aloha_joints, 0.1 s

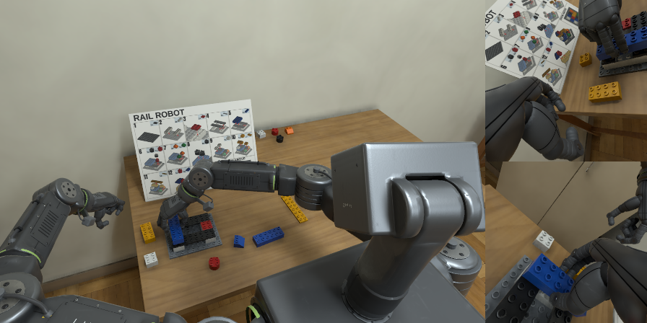R joints 79 -7 -88 55 98 -54 -32, 519 202 60, 0 0 -100, 3 100 0, 26, tips 13 19 104, 20 58 106, 5 58 105, -8 35 47, -19 35 43. L joints 96 64 -106 76 123 -53 -50, 573 364 99, 0 0 -100, -64 77 0, 16, tips 14 -20 91, 14 -59 92, 5 -37 63, -8 -34 55, -18 -33 50. Torso joints 636. Base. Camera -58 247 789, 70 -31 -64, -37 -93 4
[1.672, 1.115, -1.846, 1.328, 2.148, -0.930, -0.878, 0.19, 0.014, -0.020, 0.091, 0.014, -0.059, 0.092, 0.005, -0.037, 0.063, -0.008, -0.034, 0.055, -0.018, -0.033, 0.050, 1.385, -0.130, -1.538, 0.959, 1.711, -0.939, -0.563, 0.32, 0.013, 0.019, 0.104, 0.020, 0.058, 0.106, 0.005, 0.058, 0.105, -0.008, 0.035, 0.047, -0.019, 0.035, 0.043, 0.636, 0.000, 0.000, 0.000]

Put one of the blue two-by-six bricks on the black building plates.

[1.671, 1.115, -1.846, 1.327, 2.148, -0.930, -0.878, 0.19, 0.014, -0.019, 0.091, 0.014, -0.059, 0.091, 0.005, -0.037, 0.063, -0.008, -0.034, 0.056, -0.018, -0.033, 0.051, 1.380, -0.137, -1.540, 0.950, 1.709, -0.935, -0.565, 0.14, 0.016, 0.045, 0.095, 0.018, 0.043, 0.101, 0.004, 0.046, 0.100, -0.008, 0.034, 0.048, -0.018, 0.035, 0.043, 0.636, 0.000, 0.000, 0.000]
